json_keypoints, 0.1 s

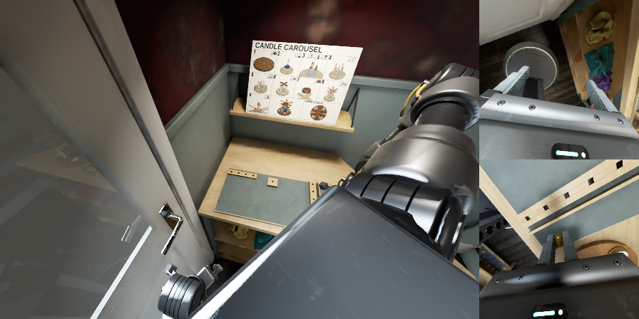R 131 -553 68, 0 0 -100, 41 -91 0, 16. L 253 -18 60, 13 -22 -97, 7 -97 23, 110. Base. Head -38 47. Camera 113 -49 749, 54 -42 -73, -62 -79 0
{"right": {"points": [131.3, -553.5, 187.8, 123.8, -536.8, 67.9, 138.4, -569.3, 67.8]}, "left": {"points": [237.1, 8.2, 175.6, 257.6, -81.3, 74.7, 248.0, 44.8, 44.6]}, "base": [0.0, 0.0, 0.000], "head": [-0.664, 0.814]}

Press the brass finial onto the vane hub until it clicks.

{"right": {"points": [131.2, -553.7, 187.8, 126.8, -544.1, 67.8, 135.1, -562.4, 67.7]}, "left": {"points": [236.9, 7.9, 175.7, 257.4, -81.7, 74.8, 247.8, 44.4, 44.6]}, "base": [-0.1, -0.1, 0.000]}
